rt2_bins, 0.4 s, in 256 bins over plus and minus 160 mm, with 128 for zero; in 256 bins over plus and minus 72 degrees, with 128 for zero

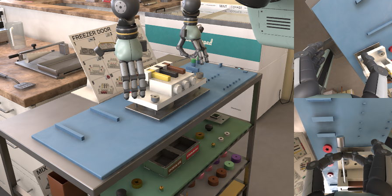R 549 -221 125, -1 8 -100, -100 -5 1, 0, tips 0 -11 129, 23 78 145, 0 6 131, -23 78 145. L 403 301 203, 0 0 -100, 82 -58 1, 98, tips 0 59 145, 23 -58 147, 0 -57 147, -23 -58 147. Base. Camera -231 930 566, 61 -67 -42, -75 -66 -4

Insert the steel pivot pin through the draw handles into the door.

0 125 128 128 121 126 124 254 128 128 128 128 128 128 128 128 128 128 128 128 128 128 128 128 128 128 55 128 128 128 128 128 128 128 128 128 128 128 128 128 128 128
